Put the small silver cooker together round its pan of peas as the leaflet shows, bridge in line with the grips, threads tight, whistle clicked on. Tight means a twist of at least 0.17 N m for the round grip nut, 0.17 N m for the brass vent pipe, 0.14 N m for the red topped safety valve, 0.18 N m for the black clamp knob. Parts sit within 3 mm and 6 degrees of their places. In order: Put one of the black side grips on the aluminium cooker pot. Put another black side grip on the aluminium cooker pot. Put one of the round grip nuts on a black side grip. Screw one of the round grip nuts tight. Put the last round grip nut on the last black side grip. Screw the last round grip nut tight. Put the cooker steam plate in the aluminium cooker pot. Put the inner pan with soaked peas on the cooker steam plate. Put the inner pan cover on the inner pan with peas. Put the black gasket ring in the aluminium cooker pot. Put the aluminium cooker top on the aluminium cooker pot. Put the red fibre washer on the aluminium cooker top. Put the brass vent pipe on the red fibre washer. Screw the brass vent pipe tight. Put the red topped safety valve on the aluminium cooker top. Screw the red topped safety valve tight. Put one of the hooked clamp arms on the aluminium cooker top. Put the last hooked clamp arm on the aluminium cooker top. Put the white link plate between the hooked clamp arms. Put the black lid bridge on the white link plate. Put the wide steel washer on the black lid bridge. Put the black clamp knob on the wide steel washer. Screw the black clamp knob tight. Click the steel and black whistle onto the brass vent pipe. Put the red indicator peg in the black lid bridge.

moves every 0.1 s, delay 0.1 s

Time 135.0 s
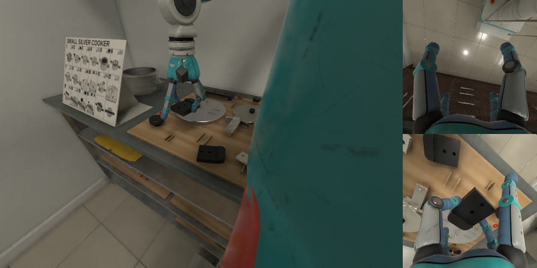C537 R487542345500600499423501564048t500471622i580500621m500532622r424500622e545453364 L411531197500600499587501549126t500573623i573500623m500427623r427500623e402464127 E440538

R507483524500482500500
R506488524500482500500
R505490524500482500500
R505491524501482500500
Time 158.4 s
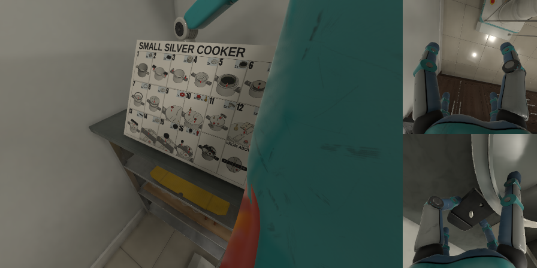C539 R484555408501600500458501409048t500471622i583500619m500532622r424500622e532471362 L414532191500600499586501551126t500573623i573500623m500427623r427500623e407465121 E440538

hold
R500501499
R500500499
R499499499
R499499500
hold
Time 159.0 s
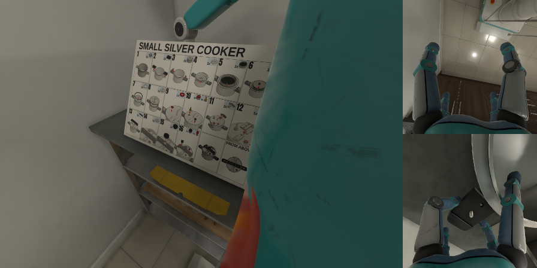C539 R484555408502600500458501409048t500471622i583500619m500532622r424500622e531472362 L414532191500600499586501551126t500573623i573500623m500427623r427500623e407465121 E440538

R499500500
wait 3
R497499500
hold
R497497500
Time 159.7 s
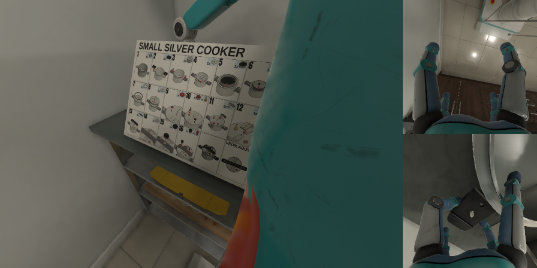C539 R484555408502600500458501409048t500471622i583500619m500532622r424500622e531472362 L414532191500600499586501551126t500573623i573500623m500427623r427500623e407465121 E440538

R498497501
R499498501
R500499501
hold
R500500500
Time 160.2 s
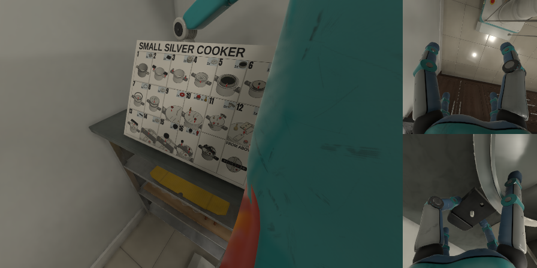C539 R484555408502600500458501409048t500471622i584500619m500532622r424500622e531472362 L414532191500600499586501551126t500573623i573500623m500427623r427500623e407465121 E440538

R500500501
R500499502
R500498503
hold
R500497502
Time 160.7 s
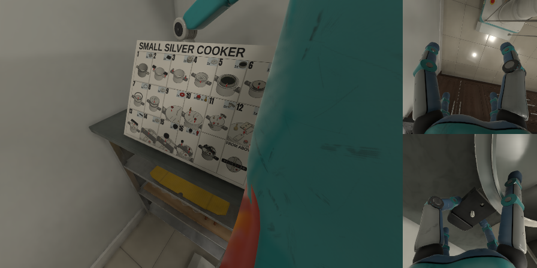C539 R484555409502600500458501409048t500471622i584500618m500532622r424500622e530472362 L414532191500600499586501551126t500573623i573500623m500427623r427500623e407465121 E440538

R501497501
R501498500
R501499500
R501500500
hold
R501500501
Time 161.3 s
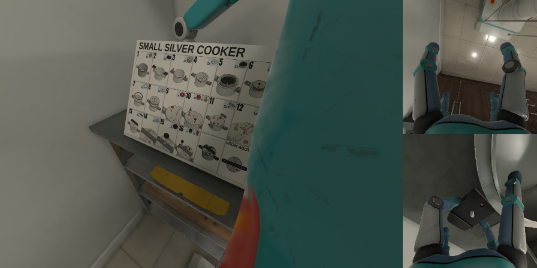C539 R484555409501600500458501409048t500471622i583500619m500532622r424500622e531472362 L414532191500600499586501551126t500573623i573500623m500427623r427500623e407465121 E440538

hold
R502499501
R502499500
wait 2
R501500500
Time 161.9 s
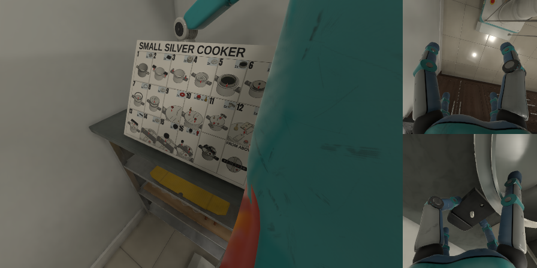C539 R484555408501600500458501409048t500471622i583500619m500532622r424500622e531472362 L414532191500600499586501551126t500573623i573500623m500427623r427500623e407465121 E440538

R501501500
hold
R502500501
R504499500
hold
R503498501
R503497499
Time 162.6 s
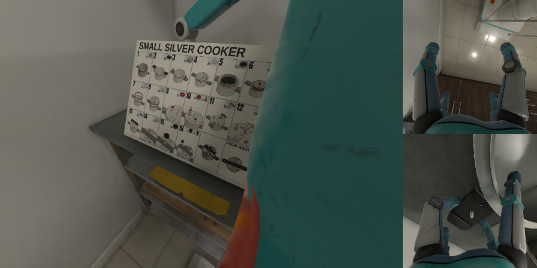C539 R485555409501600500458501409048t500471622i583500619m500532622r424500622e532472362 L414532191500600499586501551126t500573623i573500623m500427623r427500623e407465121 E440538

R502498498
R501500498
R500500498
R500501498
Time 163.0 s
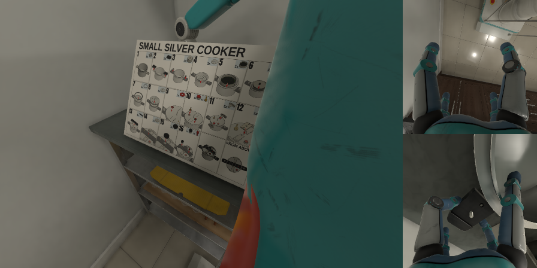C539 R485555408501600501458501409048t500471622i583500619m500532622r424500622e532472362 L414532191500600499586501551126t500573623i573500623m500427623r427500623e407465121 E440538

R500502499
R500501498
R500500496
R500499498
hold
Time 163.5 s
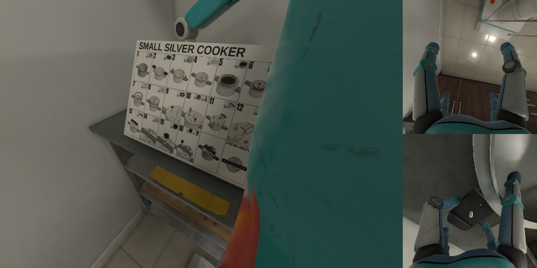C539 R485555408501600501458501409048t500471622i583500619m500532622r424500622e532472362 L414532191500600499586501551126t500573623i573500623m500427623r427500623e407465121 E440538

R500500499
R500501499
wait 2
R500500497
R500499496
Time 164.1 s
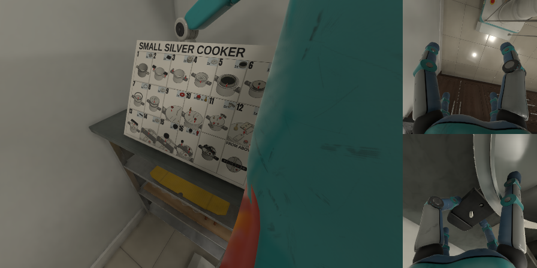C539 R485555408501600501458501409048t500471622i583500619m500532622r424500622e532472362 L414532191500600499586501551126t500573623i573500623m500427623r427500623e407465121 E440538

R500499496
R499498496
R499498498
R500499500
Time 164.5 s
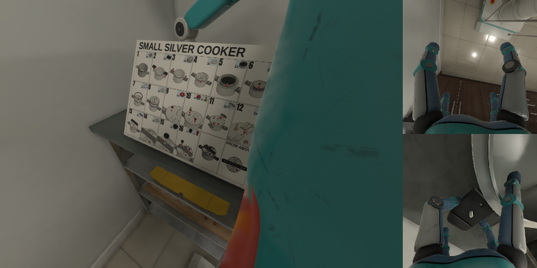C539 R485555407501600501458501409048t500471622i583500619m500532622r424500622e533471362 L414532191500600499586501551126t500573623i573500623m500427623r427500623e407465121 E440538

hold
R500500500
R500501500
hold
R500500500
R498498500
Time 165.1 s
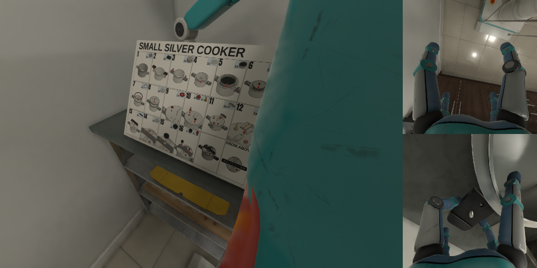C539 R485555408501600500458501409048t500471622i583500619m500532622r424500622e532472362 L414532191500600499586501551126t500573623i573500623m500427623r427500623e407465121 E440538

R498499499
R499498499
R498497499
R498498500
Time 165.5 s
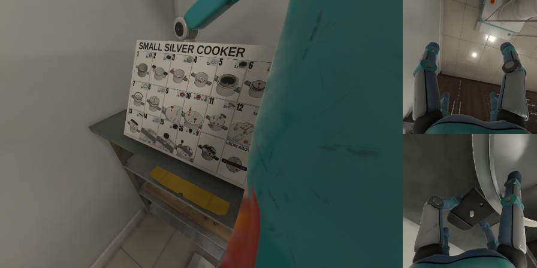C539 R484555407501600500458501409048t500471622i583500619m500532622r424500622e532472362 L414532191500600499586501551126t500573623i573500623m500427623r427500623e407465121 E440538

R499499500
R500500500
hold
R501501500
R500501500
R499499501
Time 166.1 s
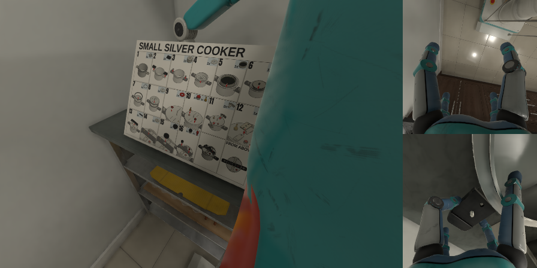C539 R484555407501600500458501409048t500471622i583500619m500532622r424500622e532472362 L414532191500600499586501551126t500573623i573500623m500427623r427500623e407465121 E440538

R498499501
R499499501
R499497501 L500499500
R499498501
R500499501
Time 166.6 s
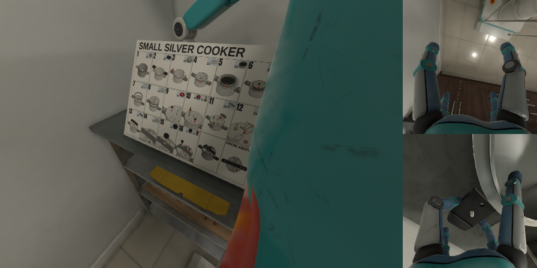C539 R484555408502600500458501409048t500471622i584500618m500532622r424500622e531472362 L414532191499600499586501551126t500573623i573500623m500427623r427500623e407465121 E440538

R501500499
hold
R501501500
hold
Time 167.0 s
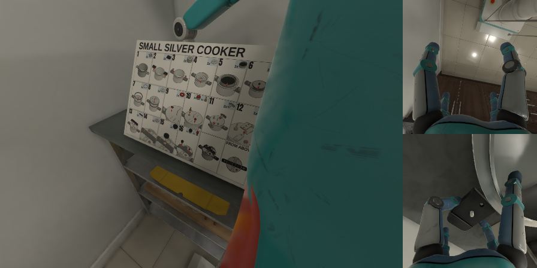C539 R484555408501600500458501409048t500471622i584500618m500532622r424500622e531472362 L414532191500600499586501551126t500573623i573500623m500427623r427500623e407465121 E440538

R500499501
R500499502
R501499502
R501497503
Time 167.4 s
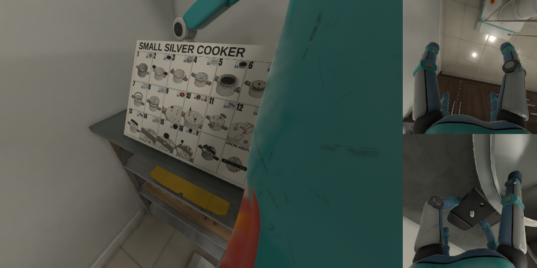C539 R483555408501600500458501409048t500471622i584500618m500532622r424500622e531473362 L414532191500600499586501551126t500573623i573500623m500427623r427500623e407465121 E440538

R501498501
hold
R501499500
R501500500
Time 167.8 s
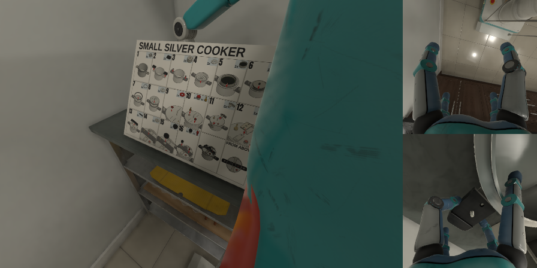C539 R484555408501600500458501409048t500471622i584500618m500532622r424500622e531473362 L414532191500600499586501551126t500573623i573500623m500427623r427500623e407465121 E440538

hold
R501501500
R501500501
R501499502
R502499502
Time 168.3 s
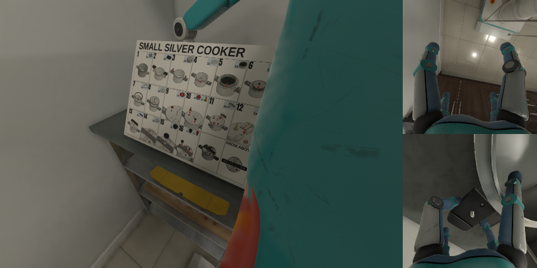C539 R484555409501600500458501409048t500471622i584500618m500532622r424500622e531473362 L414532191500600499586501551126t500573623i573500623m500427623r427500623e407465121 E440538

R503499502
R503497502
R502498500
R501499500
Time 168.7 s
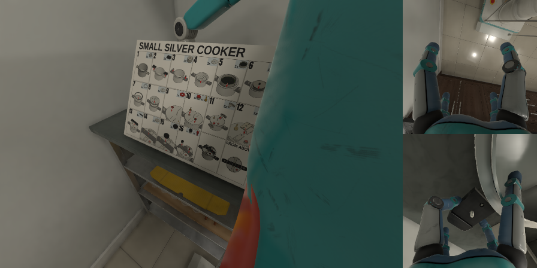C539 R484555409501600500458501409048t500471622i583500619m500532622r424500622e531473362 L414532191500600499586501551126t500573623i573500623m500427623r427500623e407465121 E440538

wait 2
Rt500513496m500481494
R501499499t500501500i501500500m500499500
Rt500499500m500501500
Rt500498500m500502500
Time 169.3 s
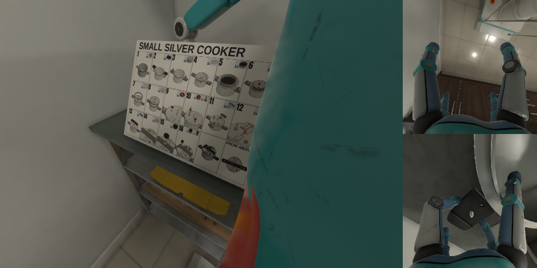C539 R484555409501600500458501409050t500470623i583500619m500533623r424500622e531473362 L414532191500600499586501551126t500573623i573500623m500427623r427500623e407465121 E440538

Rt500497500m500503500
Rt500491500i504500498m500508500r494500497
R500499500t500486500i508500494m500513500r488500493
Rm500509500
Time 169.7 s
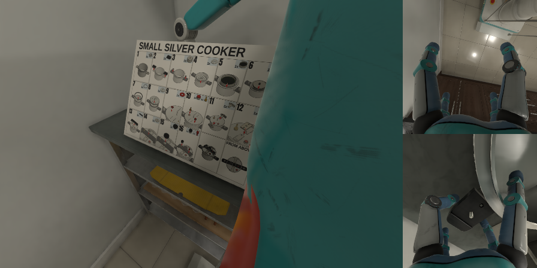C539 R484556409501600500458501409061t500464623i586500617m500538623r422500621e531473362 L414532191500600499586501551126t500573623i573500623m500427623r427500623e407465121 E440538

Ri507500494r489500493
Rt500498500i507500494r489500492
Ri506500495r491500493
Ri504500496
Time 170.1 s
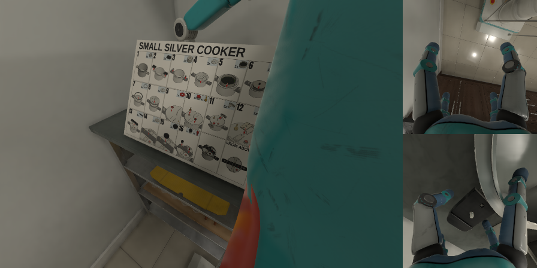C539 R484556409501600500458501409078t500454623i589500614m500545623r408500612e531473362 L414532191500600499586501551126t500573623i573500623m500427623r427500623e407465121 E440538

hold
hold
R500490499
R500479499
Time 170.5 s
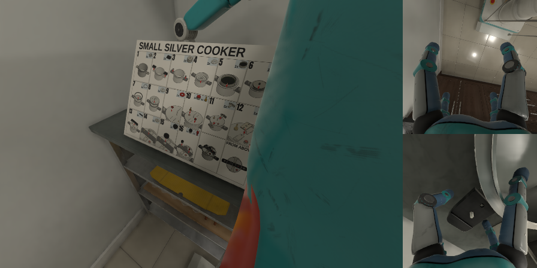C539 R484555409501600500458501409078t500454623i589500614m500545623r404500609e531473362 L414532191500600499586501551126t500573623i573500623m500427623r427500623e407465121 E440538

R502466499500502501500
R505458499500504500500
R508460497500510500500
R509467495500515500500
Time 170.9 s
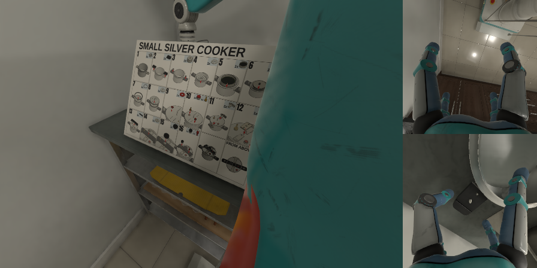C539 R485541408501600501454501411078t500454623i589500614m500545623r404500609e536466362 L414532191500600499586501551126t500573623i573500623m500427623r427500623e407465121 E440538

R510475494500517500500
R510481493500518500500
R511486492499518500500e514487497
R511488492499518501500
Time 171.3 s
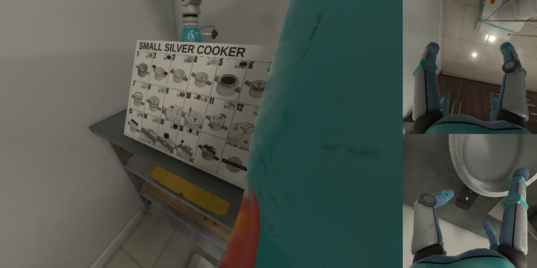C539 R489531406501600501432501427078t500454623i589500614m500545623r404500609e543459362 L414532191500600499586501551126t500573623i573500623m500427623r427500623e407465121 E440538

R511491492500518500500
R512493493500518500500
R513496493500518500500
R513497493500517500500
